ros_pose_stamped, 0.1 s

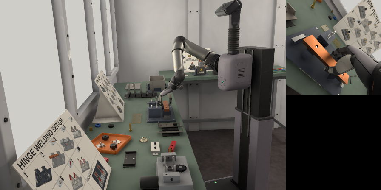R 459 -93 917, -2 1 -100, 97 -25 -2, 32, tips 14 16 105, 20 60 106, 4 60 105, -10 60 102. Base. Camera 953 1425 1403, -22 -94 -25, -97 24 -5
pose: {position: {x: 0.4593, y: -0.0930, z: 0.9170}, orientation: {x: -0.789, y: -0.614, z: 0.005, w: 0.012}}
gripper: {position: 0.0319}
thumb: {thumb_x: 0.0135, thumb_y: 0.0157, thumb_z: 0.1046}
index: {index_x: 0.0203, index_y: 0.0602, index_z: 0.1055}
middle: {middle_x: 0.0040, middle_y: 0.0604, middle_z: 0.1054}
ring: {ring_x: -0.0100, ring_y: 0.0602, ring_z: 0.1022}
base: {forward: 0.0000, left: 0.0000, turn_left: 0.000}

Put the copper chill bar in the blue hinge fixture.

pose: {position: {x: 0.4590, y: -0.0931, z: 0.9165}, orientation: {x: -0.790, y: -0.614, z: 0.006, w: 0.012}}
gripper: {position: 0.0455}
thumb: {thumb_x: 0.0131, thumb_y: 0.0098, thumb_z: 0.1046}
index: {index_x: 0.0187, index_y: 0.0679, index_z: 0.1055}
middle: {middle_x: 0.0040, middle_y: 0.0676, middle_z: 0.1053}
ring: {ring_x: -0.0100, ring_y: 0.0684, ring_z: 0.1022}
base: {forward: 0.0000, left: 0.0001, turn_left: 0.000}
